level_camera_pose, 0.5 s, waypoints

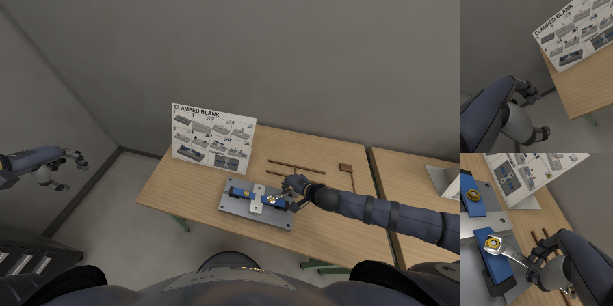R 251 672 292, 2 100 8, -35 -6 93, 13, tips 15 30 125, 24 59 126, 6 58 126, -10 43 56, -22 42 51. L -434 406 221, 0 100 0, -16 0 -99, 49, tips 15 -15 124, 24 -78 125, 6 -79 125, -10 -40 66, -21 -39 60. Base. Camera 770, 0 80 59, 100 0 0
R563668323502600508465494593013t500500500i500500500m500500500r500500500l500500500 L392602305500600500484500401049t500500500i500500500m500500500r500500500l500500500 B500500500

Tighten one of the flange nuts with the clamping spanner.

R564668317505600508495493600000t501517495i498492497m500490494 L391601305500600500484500401049r500500499
